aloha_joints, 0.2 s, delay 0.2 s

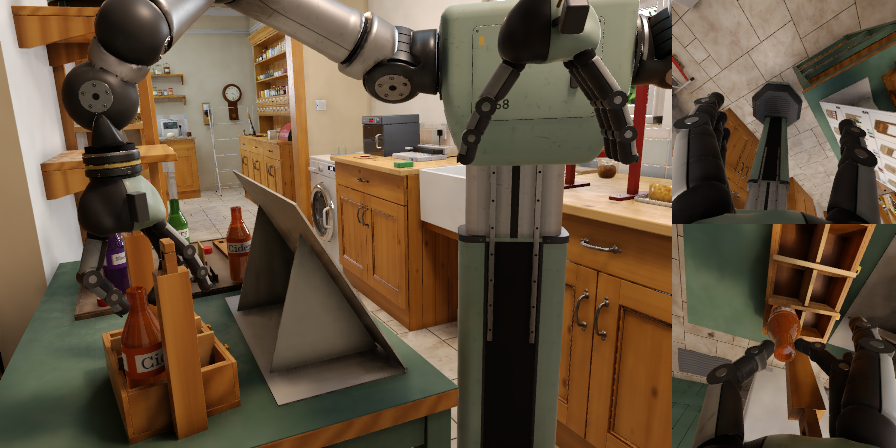R joints -47 134 17 84 -54 33 -29, 546 -501 1016, -2 2 -100, -85 52 2, 21, tips 0 -19 145, 23 79 145, 0 19 146, -23 79 144. L joints 128 3 -105 90 -77 37 -94, 484 -42 1175, 0 0 -100, 0 -100 0, 126, tips 0 76 145, 23 -74 147, 0 -74 147, -23 -74 147. Torso joints 780. Base. Camera 1036 -131 1227, -95 -23 -23, -22 97 -5
[2.229, 0.059, -1.834, 1.576, -1.349, 0.654, -1.638, 1.00, 0.000, 0.076, 0.145, 0.023, -0.074, 0.147, 0.000, -0.074, 0.147, -0.023, -0.074, 0.147, -0.824, 2.335, 0.305, 1.465, -0.946, 0.574, -0.512, 0.17, 0.000, -0.019, 0.145, 0.023, 0.079, 0.145, 0.000, 0.019, 0.146, -0.023, 0.079, 0.144, 0.780, 0.000, 0.000, 0.000]

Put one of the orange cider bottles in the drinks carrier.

[2.229, 0.059, -1.833, 1.578, -1.349, 0.654, -1.637, 1.00, 0.000, 0.076, 0.145, 0.023, -0.074, 0.147, 0.000, -0.074, 0.147, -0.023, -0.074, 0.147, -0.819, 2.333, 0.303, 1.468, -0.947, 0.573, -0.512, 0.30, 0.000, -0.028, 0.144, 0.023, 0.094, 0.136, 0.000, 0.026, 0.146, -0.023, 0.094, 0.136, 0.780, 0.000, 0.000, 0.000]
